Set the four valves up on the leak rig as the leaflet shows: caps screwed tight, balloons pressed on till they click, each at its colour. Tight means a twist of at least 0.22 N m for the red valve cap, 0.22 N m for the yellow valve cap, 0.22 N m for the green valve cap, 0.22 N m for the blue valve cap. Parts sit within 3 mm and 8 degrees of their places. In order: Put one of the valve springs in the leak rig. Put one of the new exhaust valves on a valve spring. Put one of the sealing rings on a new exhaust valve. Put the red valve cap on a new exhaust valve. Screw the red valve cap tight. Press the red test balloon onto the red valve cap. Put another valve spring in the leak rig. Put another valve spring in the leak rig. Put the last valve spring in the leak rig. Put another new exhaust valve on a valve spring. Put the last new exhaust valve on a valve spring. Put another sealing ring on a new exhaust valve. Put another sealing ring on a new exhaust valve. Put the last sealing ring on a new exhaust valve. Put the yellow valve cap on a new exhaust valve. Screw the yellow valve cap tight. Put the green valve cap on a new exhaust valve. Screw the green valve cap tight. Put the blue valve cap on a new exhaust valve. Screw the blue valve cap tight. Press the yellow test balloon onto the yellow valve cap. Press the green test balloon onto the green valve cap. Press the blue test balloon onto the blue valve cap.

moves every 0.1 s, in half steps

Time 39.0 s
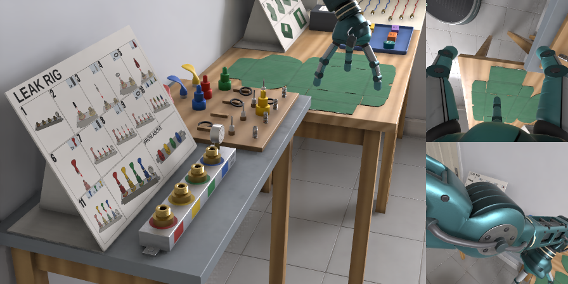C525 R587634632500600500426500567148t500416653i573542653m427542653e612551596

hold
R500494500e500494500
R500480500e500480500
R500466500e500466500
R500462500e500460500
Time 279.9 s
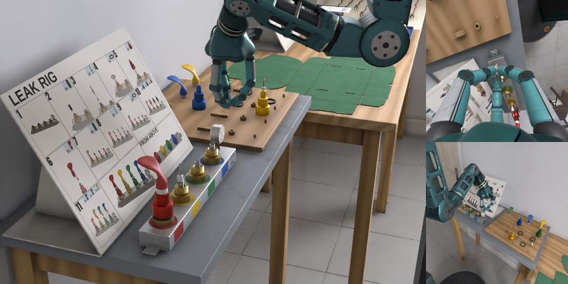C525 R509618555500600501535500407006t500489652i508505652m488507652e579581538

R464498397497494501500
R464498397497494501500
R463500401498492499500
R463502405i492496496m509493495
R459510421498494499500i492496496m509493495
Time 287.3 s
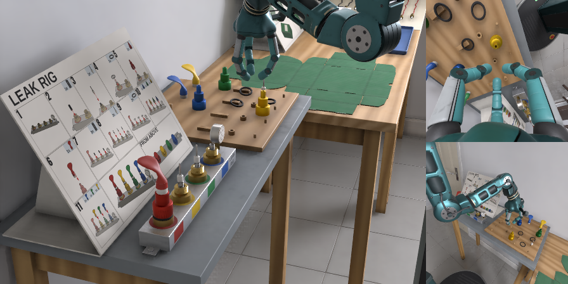C525 R526620606500600499518499402024t500480652i517510652m482510652e576581544

R534500602503508499500
R534498602500508500500
R533502600500508500500
R525512592503508499500
R518524583503506499500
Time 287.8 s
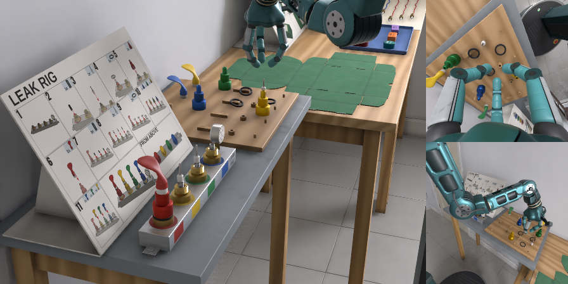C525 R534622631500600499512499401024t500480652i517510652m482510652e570578557

R514532572502506501500
R512536561502506501500
R507540537
R501540513
R500534500
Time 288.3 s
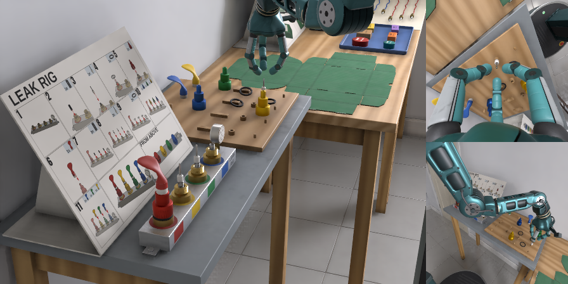C525 R535631642500600499508499400024t500480652i517510652m482510652e567575566

R499524497
R499512497
hold
hold
R500500500
R500502500
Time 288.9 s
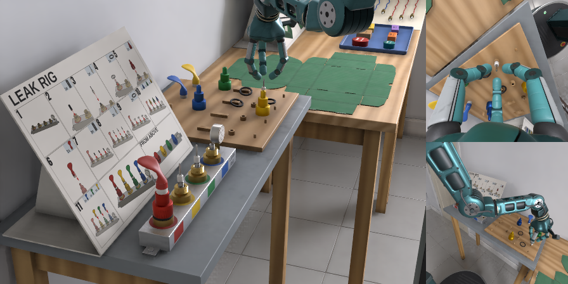C525 R535634642500600500509500400024t500480652i517510652m482510652e567575565

R502510501
R501518503
R501530503
R501538503
R501534503
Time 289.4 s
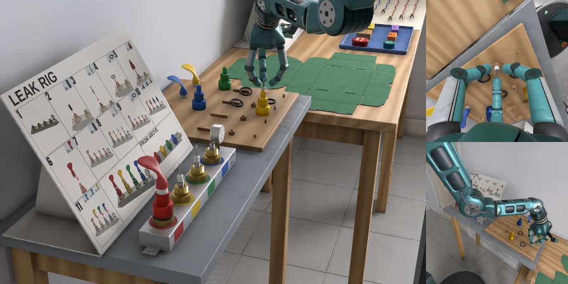C525 R536638642500600500509500400024t500480652i517510652m482510652e567575566

R501522503
R502512501
hold
hold
hold
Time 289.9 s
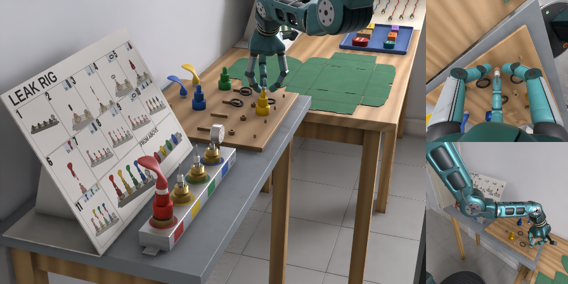C525 R536643642500600500509500400024t500480652i517510652m482510652e567575567

R498500499t500502500i498499500m502499500
Rt500504500i496498500m504498500
R499500497t500504500
Rt500504500i496498500m504498500
Rt500504500i496498500m504498500
Rt500504500i496498500m504498500
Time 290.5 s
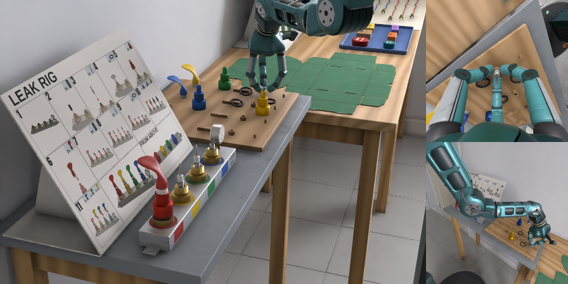C525 R536643642500600500509500400013t500485652i513507652m487508652e567575566

Rt500504500i496498500m504498500
Rt500504500i496498500m504498500
Rt500501500i498499499m502499499
R500500500t500503498i494497496m506496496
Rt500507496i490495494m510494493
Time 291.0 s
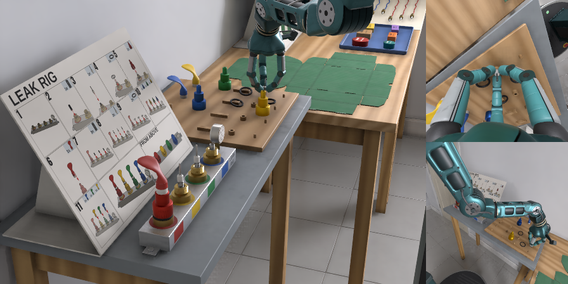C525 R536643642500600500509500400008t500488653i510506653m489507653e567575566

hold
Rm509495495
hold
hold
R500490500
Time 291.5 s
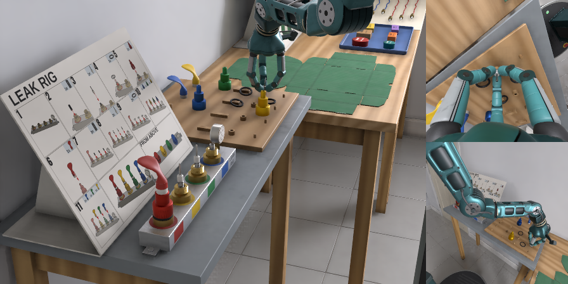C525 R536643642500600500509500400006t500489652i510506652m489506652e567575566

R500480500
R500468500
R499460497t500504498i495497497m506496497
R496448483500496500500
R494442467500492500500
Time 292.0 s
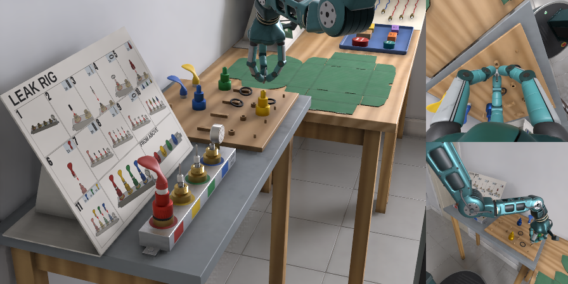C525 R535634641500600500509500400007t500489652i510506652m489506652e568576565

R494438452498488499500i494497497
R492438441498486499500t500505497i493496496m508495496
R484450427498484499500t500506497i492495496m509495495
R477466417500482500500
R471482406498478499500
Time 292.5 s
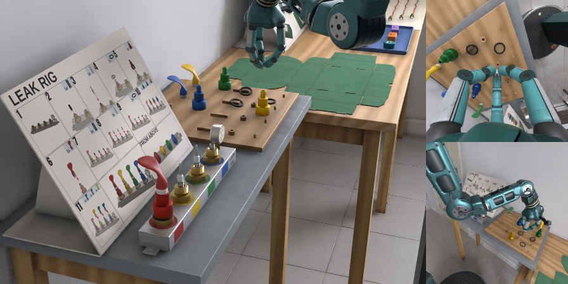C525 R533621627500600500520500402006t500489652i510506652m489506652e571579554

R468492398498478499500i492495495
R465498395498476499500
R465498395498476499500
R466500393497476501500
R466500393499478502500
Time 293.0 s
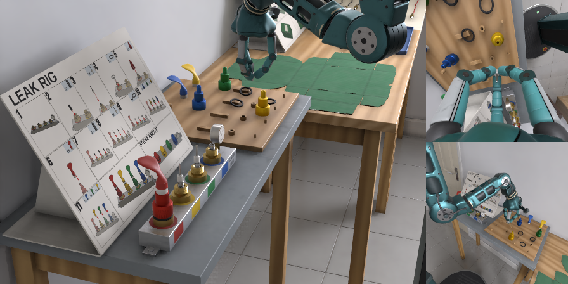C525 R524619598501600500542500409006t500489652i509505652m489506652e579581541

R465498395499478502500
R466496398498476499500
R466498398498476499500
R464498397497476501500
R464498397497478501500
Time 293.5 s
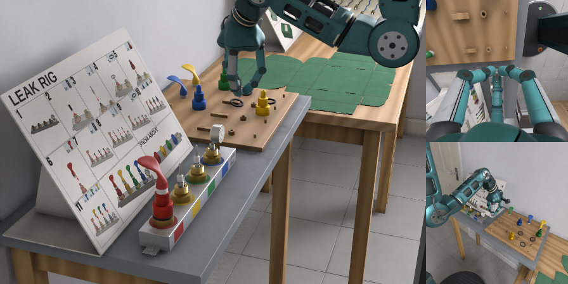C525 R516618572500600501560501420006t500489652i509505651m489506652e585581537

R464498397497478501500
R463500399498478499500
R462502403498478499500
R456510417497482501500
R455518434497488501500
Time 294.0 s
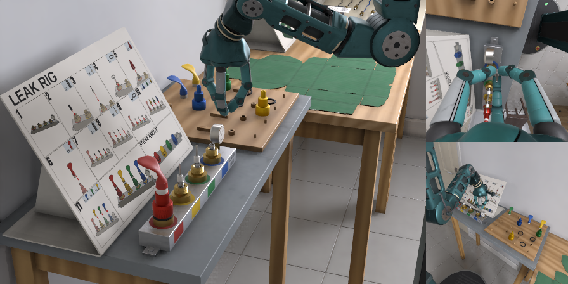C525 R508618549500600501573500431006t500489652i509505651m489506652e582581538

R462524455497492501500
R473526470498494499500t500505497i494497497m507495496
R487522484t500504498i495497498m506495497
R496516494i496498498m506496497
R500510500m506496497
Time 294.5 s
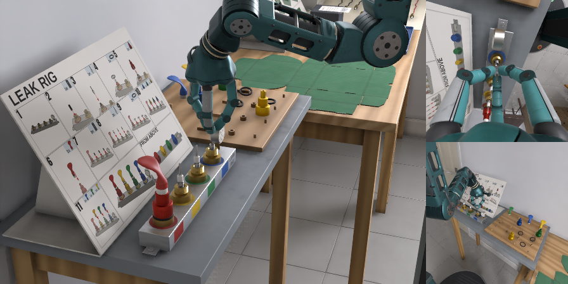C525 R501624539501600500576500435007t500488652i510506652m489506652e577581538

Rm506496496
hold
hold
R498504499502500501500i494497497m506495497
R499508497504500500500t500505498m506495497
